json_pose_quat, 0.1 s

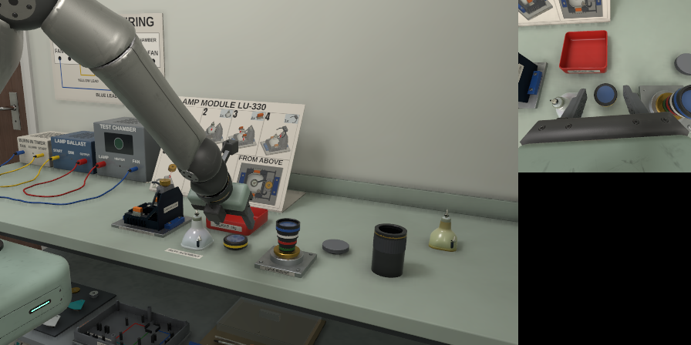R 338 434 64, -8 68 -73, 99 11 -1, 64. Base. Camera 775 -348 405, -42 87 -26, 90 44 2
{"arm": {"position": [0.338, 0.434, 0.064], "rotation": [0.274, -0.622, -0.692, -0.243], "gripper": 0.064}, "base": [0.000, 0.000, 0.000]}

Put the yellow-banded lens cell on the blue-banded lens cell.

{"arm": {"position": [0.337, 0.440, 0.055]}}
